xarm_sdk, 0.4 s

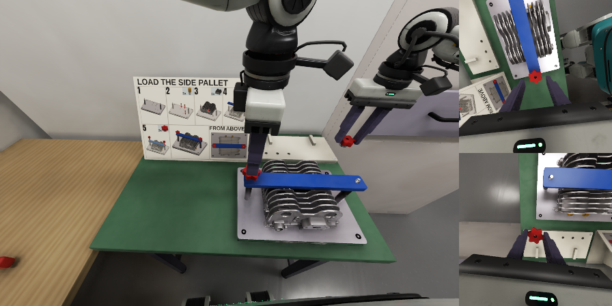R 480 -391 158, 1 0 -100, 22 98 0, 40. L 376 -75 207, 0 0 -100, -98 21 0, 57. Base. Head -4 46. Camera 150 -6 461, 70 -5 -72, -7 -100 0
right.set_servo_cartesian([479.6, -390.7, 157.6, -179.9, 0.9, 167.2])
right.set_gripper_position(269)
left.set_servo_cartesian([376.1, -74.7, 207.2, 179.9, -0.2, -102.2])
left.set_gripper_position(376)
base.move(0.0, 0.0, 0.0)
head.move(-4.1, 45.8)

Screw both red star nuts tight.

right.set_servo_cartesian([418.2, -368.8, 181.8, -179.8, 0.1, 183.2])
right.set_gripper_position(202)
left.set_servo_cartesian([376.2, -74.6, 207.3, 180.0, -0.2, -102.2])
base.move(0.1, -0.1, 0.0)
